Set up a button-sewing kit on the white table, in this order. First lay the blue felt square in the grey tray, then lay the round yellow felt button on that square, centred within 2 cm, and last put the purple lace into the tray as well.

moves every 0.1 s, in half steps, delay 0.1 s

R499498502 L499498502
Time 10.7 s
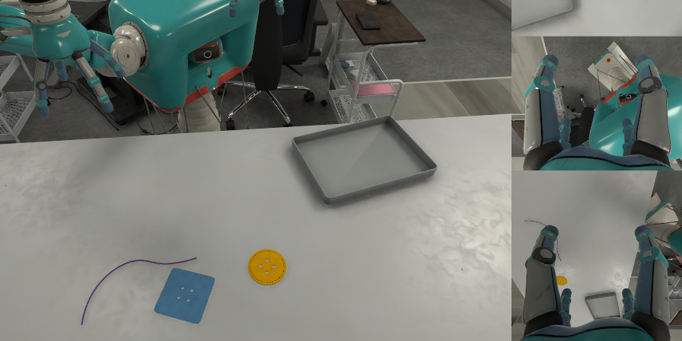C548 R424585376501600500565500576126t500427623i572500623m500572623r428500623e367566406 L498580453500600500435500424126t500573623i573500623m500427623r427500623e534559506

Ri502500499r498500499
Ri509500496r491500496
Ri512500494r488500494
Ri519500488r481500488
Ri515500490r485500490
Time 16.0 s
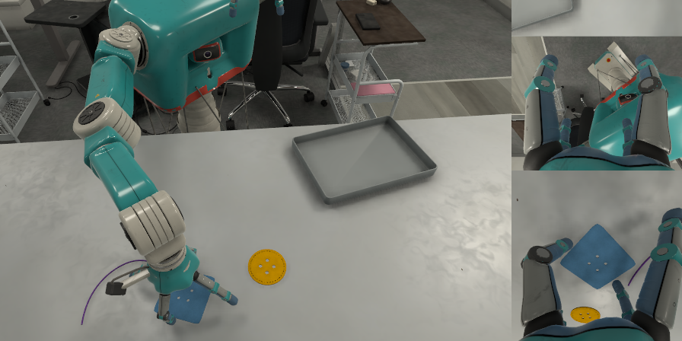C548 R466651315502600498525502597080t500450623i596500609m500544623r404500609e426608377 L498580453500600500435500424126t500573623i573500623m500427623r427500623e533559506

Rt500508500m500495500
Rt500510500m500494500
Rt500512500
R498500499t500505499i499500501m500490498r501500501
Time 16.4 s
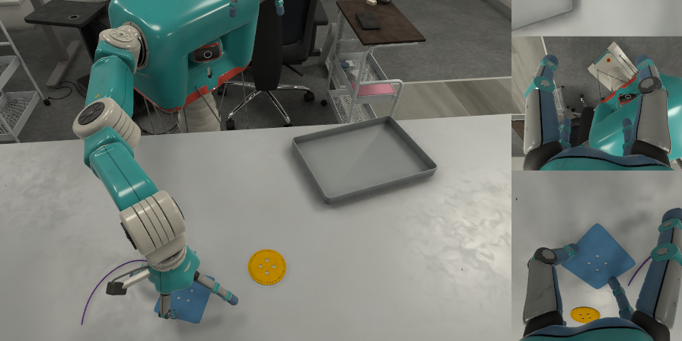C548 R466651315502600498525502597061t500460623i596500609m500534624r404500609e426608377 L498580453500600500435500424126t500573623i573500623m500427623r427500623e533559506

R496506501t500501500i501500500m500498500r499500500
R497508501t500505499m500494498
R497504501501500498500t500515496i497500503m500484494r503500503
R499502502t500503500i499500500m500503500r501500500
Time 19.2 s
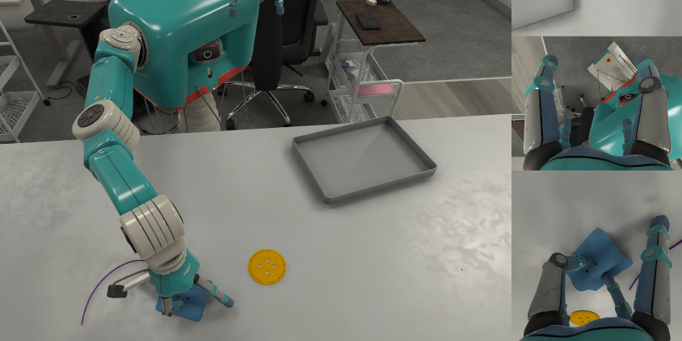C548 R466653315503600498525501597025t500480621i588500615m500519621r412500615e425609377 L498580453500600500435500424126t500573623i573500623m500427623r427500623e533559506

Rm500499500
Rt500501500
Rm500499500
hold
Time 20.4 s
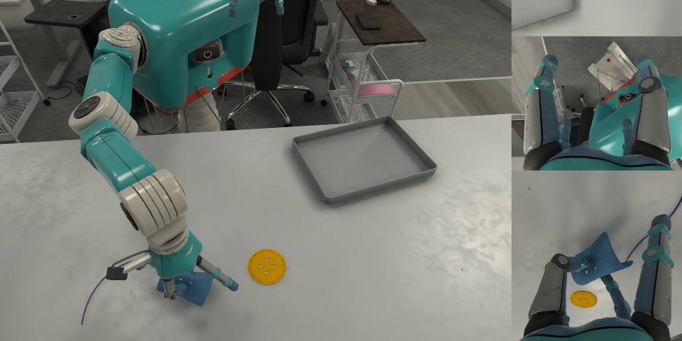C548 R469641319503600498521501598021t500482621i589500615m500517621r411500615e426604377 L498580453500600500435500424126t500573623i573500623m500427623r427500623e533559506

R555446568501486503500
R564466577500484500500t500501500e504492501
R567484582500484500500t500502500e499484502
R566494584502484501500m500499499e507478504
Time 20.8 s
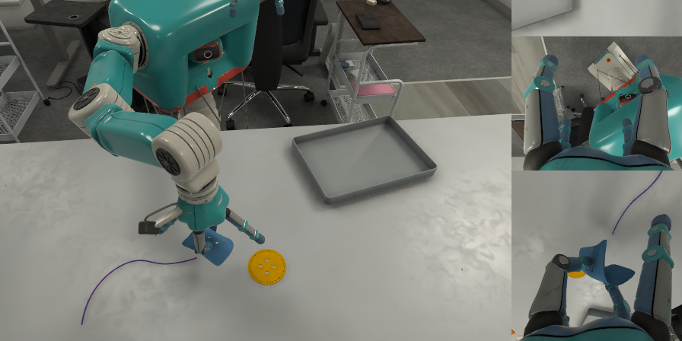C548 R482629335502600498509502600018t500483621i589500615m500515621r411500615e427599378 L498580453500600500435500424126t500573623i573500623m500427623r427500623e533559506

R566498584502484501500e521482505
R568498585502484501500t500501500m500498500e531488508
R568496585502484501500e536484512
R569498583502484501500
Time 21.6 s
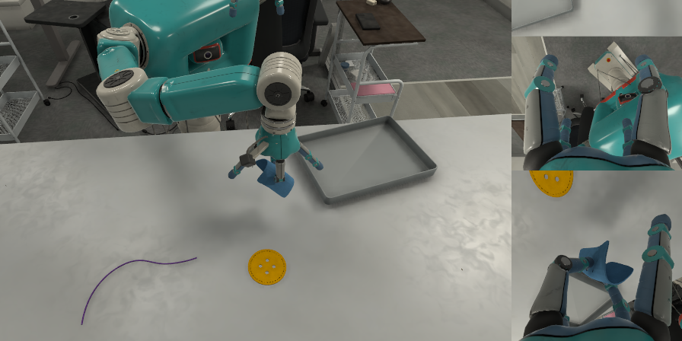C548 R512629372500600499484501599016t500485622i589500615m500514622r411500615e444595385 L498580453500600500435500424126t500573623i573500623m500427623r427500623e533560506

R570498581502486501500i501500499r499500499 L499498502
R568500580500486500500i501500499r499500499
R564504579501486498500i502500499r498500499
R558506571501490498500i502500498m500501501r498500498
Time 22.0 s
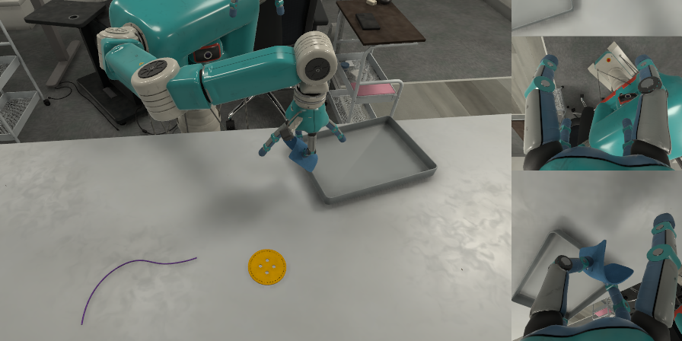C548 R527630390499600500474500596018t500484622i590500613m500515622r410500613e458595394 L498580453500600500435500424126t500573623i573500623m500427623r427500623e533560506

R549508561500492500500t500500501i502500498r498500498
R537508546i502500498r498500498
R526508534
R516504520m500499500
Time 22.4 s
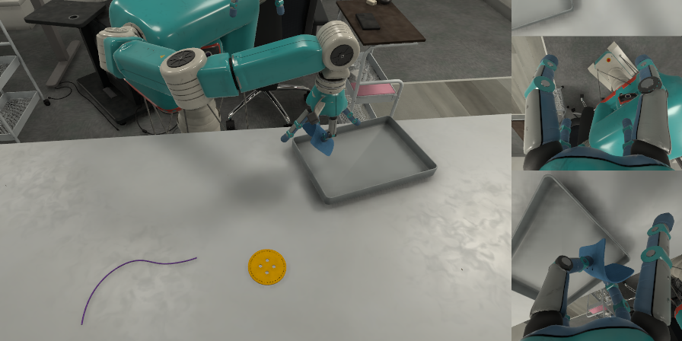C548 R537632402499600500469500595019t500484623i591500613m500517623r409500613e467595402 L498580453500600500435500424126t500573623i573500623m500427623r427500623e533560506

Rt500501500
hold
hold
hold
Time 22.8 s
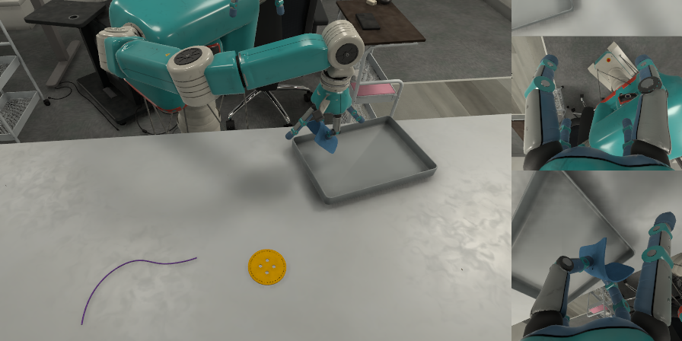C548 R539633403500600500469500595018t500485623i592500613m500516623r408500613e468595403 L498580453500600500435500424126t500573623i573500623m500427623r427500623e533560506

Rm500499500
R505500504t500501500
R521510512
R534518518
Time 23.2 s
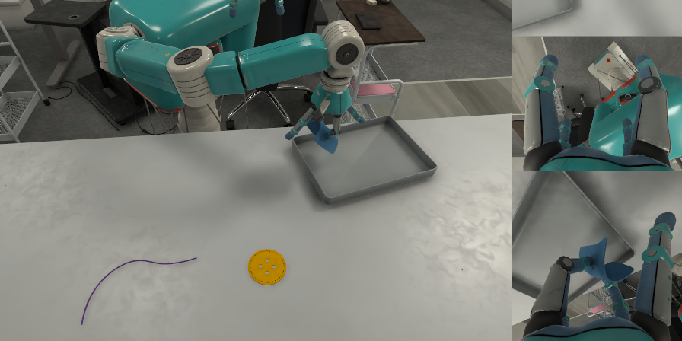C548 R540633404500600500469500595017t500485623i592500612m500515623r408500612e470595405 L498580453500600500435500424126t500573623i573500623m500427623r427500623e533560506

R538526519500498500500m500499500
R530530517
R520530511t500501500
R503524503
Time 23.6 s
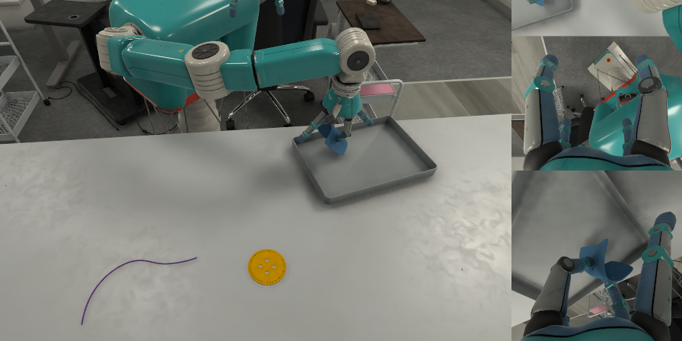C548 R547639407499600500468500595016t500485623i592500612m500515623r408500612e475597412 L498580453500600500435500424126t500573623i573500623m500427623r427500623e533560506

R490514499499500497500
R483506494m500499500
R481506494
R482510496
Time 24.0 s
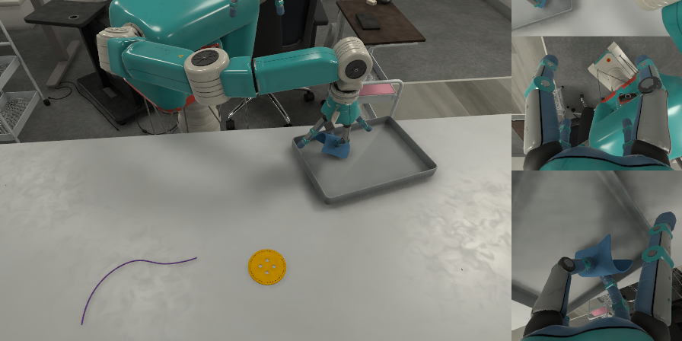C548 R546643407500600500468501595015t500486623i592500612m500515623r408500612e472600407 L498580453500600500435500424126t500573623i573500623m500427623r427500623e533560506

R482510496t500501500
R484512497m500499499
R486514497
R488510498t500499500m500501500
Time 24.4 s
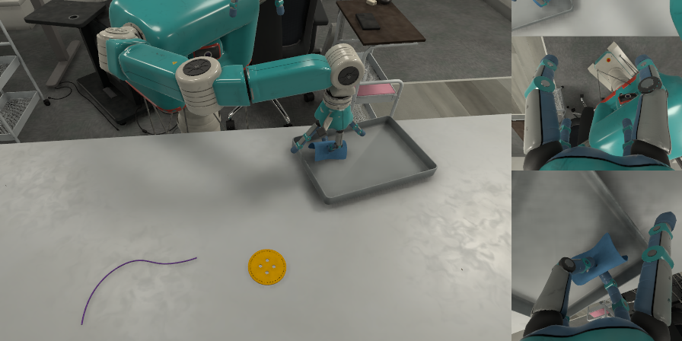C548 R543646406501600500468500595014t500487623i592500612m500514623r408500612e470602404 L498580453500600500435500424126t500573623i573500623m500427623r427500623e533560506

Rt500492500m500508501
Rt500483500m500517501
Rt500481500m500519500
hold
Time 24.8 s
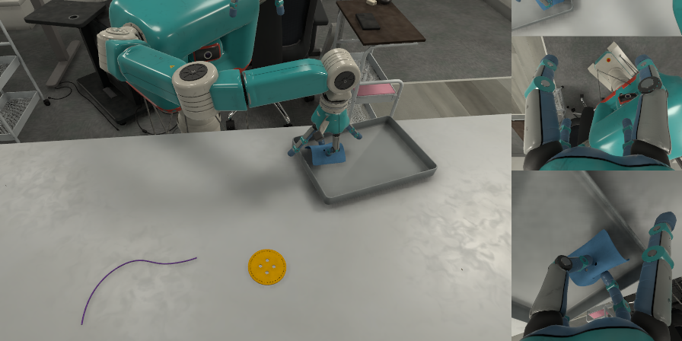C548 R541648405501600500468500595028t500479623i592500612m500520623r408500612e468603402 L498580453500600500435500424126t500573623i573500623m500427623r427500623e533560506

Ri503500497r497500497
hold
hold
hold
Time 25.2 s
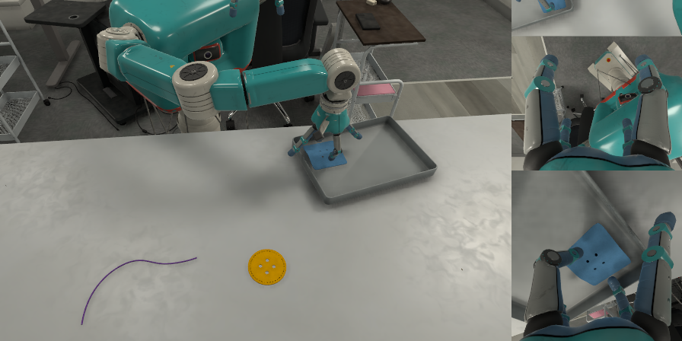C548 R541648405500600500468500595055t500466623i591500613m500534623r409500613e468603402 L498580453500600500435500424126t500573623i573500623m500427623r427500623e533560506

hold
R500496500
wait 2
R495476496
R489454488500502500500
R482442473500508500500
R476440460498516499500
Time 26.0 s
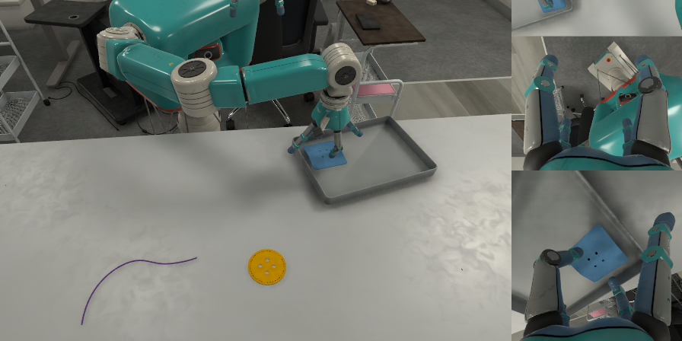C548 R540642403500600500469500595055t500466623i591500613m500534623r409500613e467599401 L498580453500600500435500424126t500573623i573500623m500427623r427500623e533560506

R468448447498526499500
R462460438498532499500
R461474434499536497500
R461486436497536497500
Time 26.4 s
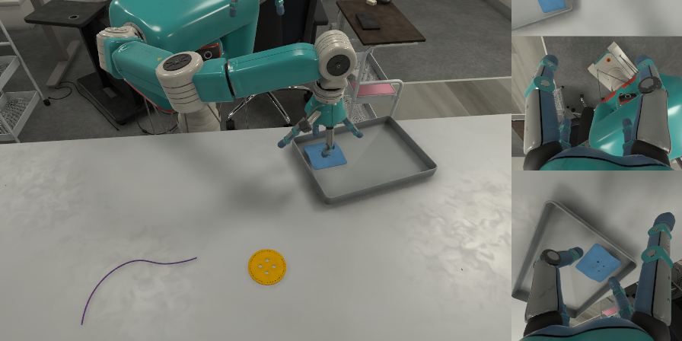C548 R533632391501600499490502599055t500466623i591500613m500534623r409500613e460595395 L498580453500600500435500424126t500573623i573500623m500427623r427500623e533560506

R463494436497534497500
R463496436499534497500
R464496439499536497500
R463498441499536497500
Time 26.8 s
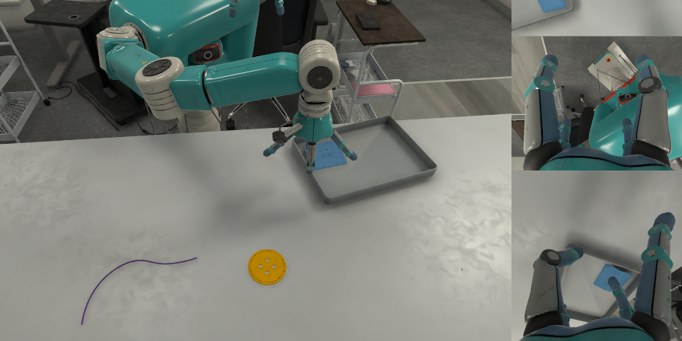C548 R525631376503600497516503599055t500466623i591500613m500534623r409500613e452595390 L498580453500600500435500424126t500573623i573500623m500427623r427500623e533560506

R465498442497534497500
R466496440497534497500
R464496439499534497500
R462498438499534496500
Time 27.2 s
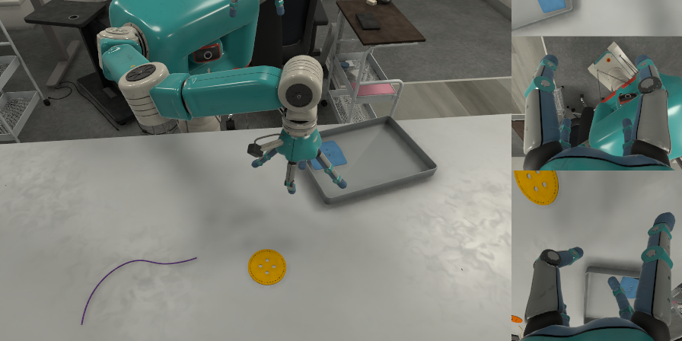C548 R518631363504600494542503591055t500466623i591500613m500534623r409500613e447595386 L498580453500600500435500424126t500573623i573500623m500427623r427500623e533560506

R462500438499534496500
R463502436499536496500
R461504434498536495500
R459508433498534495500
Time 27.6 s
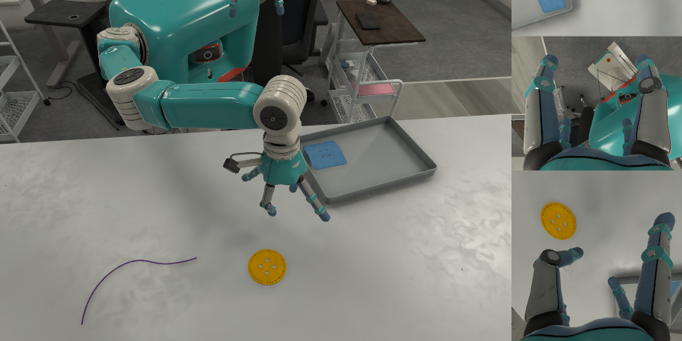C548 R510632349506600493565501576055t500466623i591500613m500534623r409500613e442595384 L498580453500600500435500424126t500573623i573500623m500427623r427500623e533560506

R462514438499530497500
R466516444499524497500
R474516457499516497500
R481512468
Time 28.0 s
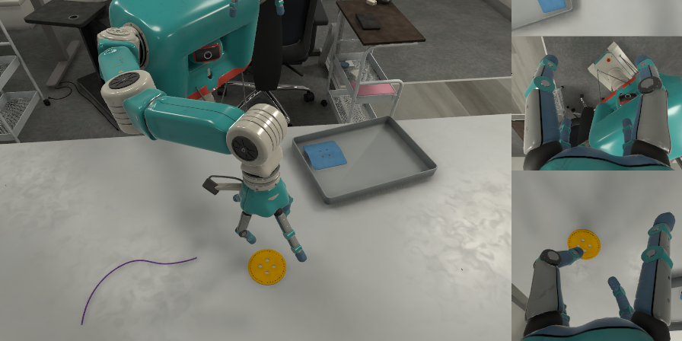C548 R503635336507599491578500562055t500466623i591500613m500534623r409500613e441596383 L498580453500600500435500424126t500573623i573500623m500427623r427500623e533560506

R491506484500502500500
hold
hold
hold
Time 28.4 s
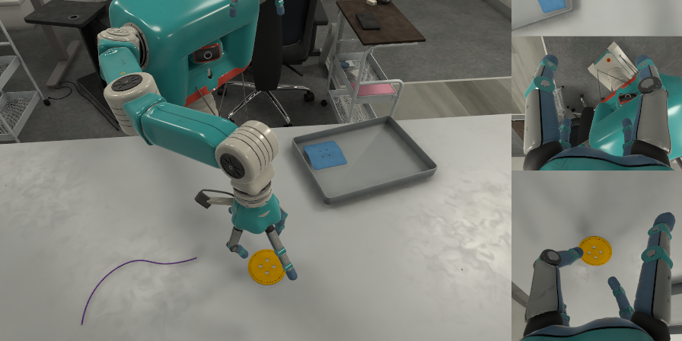C548 R500637332507599491580500560055t500466623i591500613m500534623r409500613e442597383 L498580453500600500435500424126t500573623i573500623m500427623r427500623e533560506

R499502502 L500504500
R500520500e498522495 L500518500e508522494
R500538500e493540489 L503534499e511538491
R500548500502500501500e490546486 L503544499502500501500e513544494
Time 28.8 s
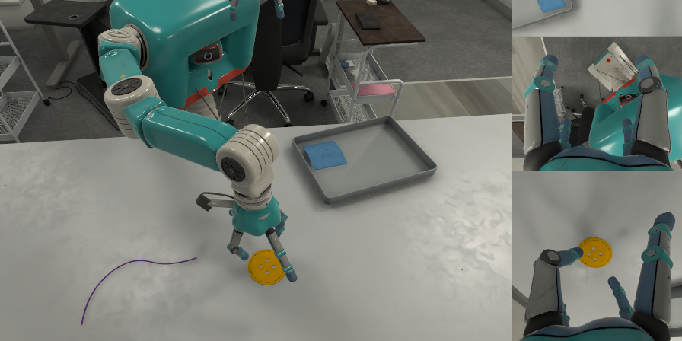C548 R501642332507599491580500560055t500466623i591500613m500534623r409500613e441602382 L499585453499600500435500424126t500573623i573500623m500427623r427500623e535564505

R497538501e488540485 L497540501e510540495
R497522503e487534487 L494526504e506534496
R497504501498500499500e491520490 L494510504498500499500e499520497
R499494502 L496498505
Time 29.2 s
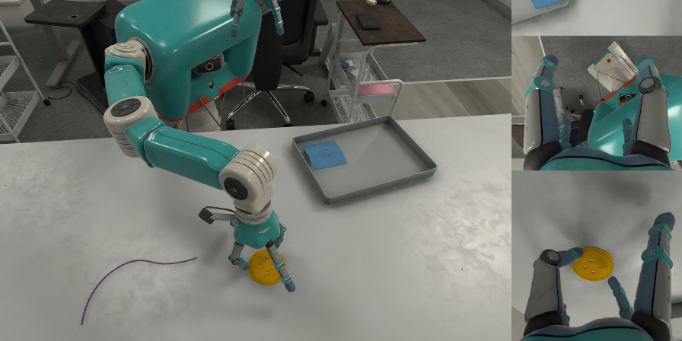C548 R500649332507599491580500560055t500466623i591500613m500534623r409500613e439608380 L499592453499600501435500424126t500573623i573500623m500427623r427500623e536570504

hold
hold
hold
E500600
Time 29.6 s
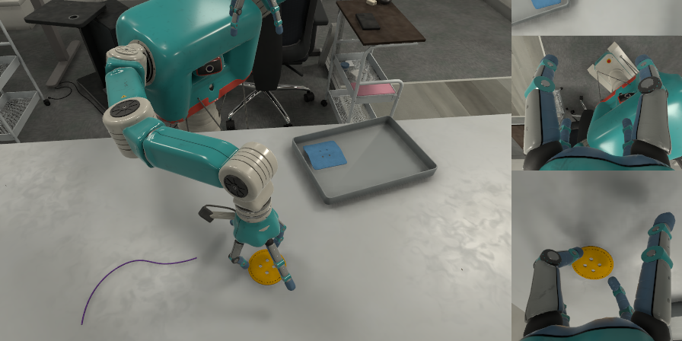C548 R501648332507599491580500560055t500466623i591500613m500534623r409500613e439609379 L498591453499600500435500424126t500573623i573500623m500427623r427500623e536571504

hold
hold
hold
hold
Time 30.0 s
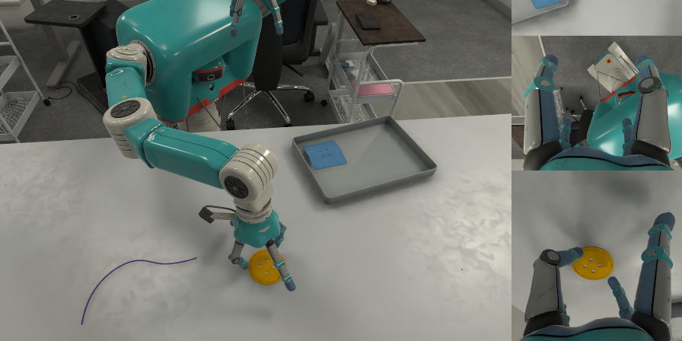C548 R501648332507599491580500560055t500466623i591500613m500534623r409500613e439609379 L498591453499600500435500424126t500573623i573500623m500427623r427500623e536571504

hold
R510504491502500501500
R518510483506500502500
R518514485
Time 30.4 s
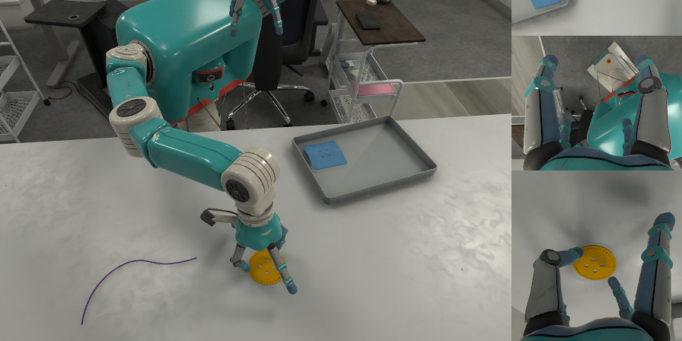C548 R503650330506600493580499560055t500466623i591500613m500534623r409500613e446609382 L498591453499600500435500424126t500573623i573500623m500427623r427500623e536571504

R509510492501500503500
R501504496
hold
hold
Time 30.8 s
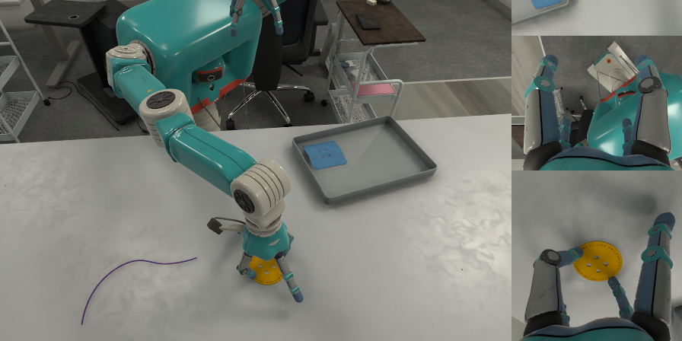C548 R504651329505600494580500560055t500466623i591500613m500534623r409500613e454609387 L498591453499600500435500424126t500573623i573500623m500427623r427500623e536571504

hold
R499500502
R500508500
R500512500
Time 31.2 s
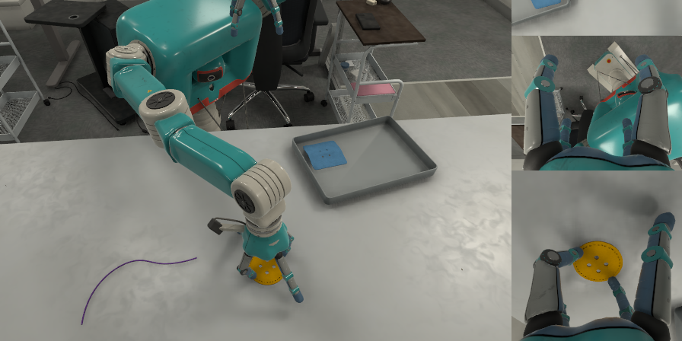C548 R504652329505600493580500560055t500466623i591500613m500534623r409500613e454609386 L498591453499600500435500424126t500573623i573500623m500427623r427500623e536571504

R500514500
R500512500t500503500i505500496m500497500r495500496
R500508500t500504499m500495499
Rt500507498i502500498m500490498r498500498
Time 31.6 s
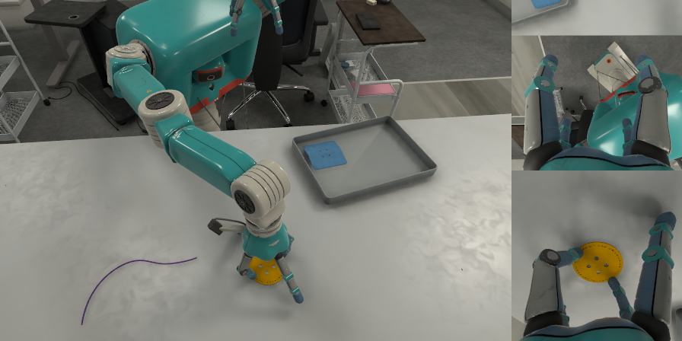C548 R504652329505600493580500560054t500467623i594500611m500534623r406500611e454610386 L498591453499600500435500424126t500573623i573500623m500427623r427500623e536571504

R500506500t500510498i497500503m500486497r503500503
Ri494500505r506500505
Rt500507499m500490498
Rt500506499i495500504m500492498r505500504
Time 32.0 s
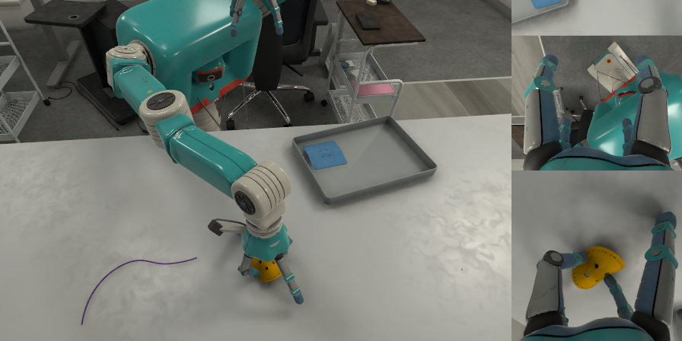C548 R504653329505600493580500560034t500475621i590500614m500523620r410500614e454610386 L498591453499600500435500424126t500573623i573500623m500427623r427500623e536571504

Rt500506499i495500503m500493498r505500503
Rt500506499i496500503m500493499r504500503
R499504502
Rt500504499i496500502m500495499r504500502
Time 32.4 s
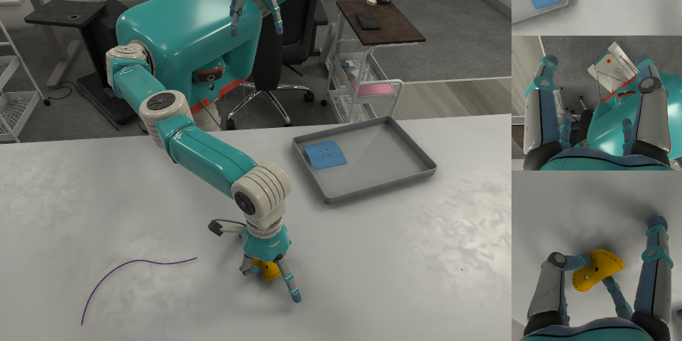C548 R504653329505600493580500560024t500480620i586500617m500518619r414500617e454610386 L498591453499600500435500424126t500573623i573500623m500427623r427500623e536571504

R500504500t500504500i498500501m500495499r501500501
R500506500r501500500
Rt500503500i495500503m500496499r502500501
Rt500503499m500495499r502500501
